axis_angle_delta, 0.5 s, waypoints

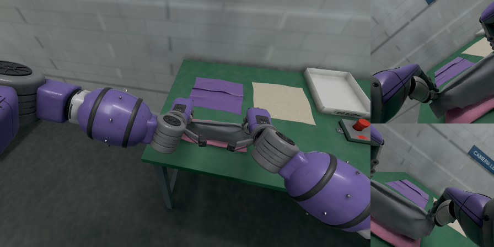R 529 -112 98, 40 0 -91, 91 0 40, 0, tips 14 47 122, 23 43 123, 6 54 128, -10 43 56. L 527 89 99, 41 0 -91, -91 -1 -41, 0, tips 16 -40 125, 25 -51 126, 6 -48 124, -10 -43 55. Base. Head 12 50. Camera 140 16 540, 63 13 -77, 21 -98 0

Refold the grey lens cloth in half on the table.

right position: -9.3 0.0 -5.3; rotation: -0.01 1.00 0.00 5.2; thumb: 0.7 3.6 -2.4; index: -0.8 -1.7 -1.0; middle: -0.3 -2.7 -1.8; ring: 0.0 0.0 0.0
left position: -9.1 -0.1 -5.2; rotation: 0.04 1.00 0.00 5.4; gripper: 0.0; thumb: 0.6 -4.5 -2.9; index: -0.9 2.5 -1.3; middle: -0.2 1.9 -1.3; ring: 0.0 0.1 0.1
base: 0.0 0.0 0.0
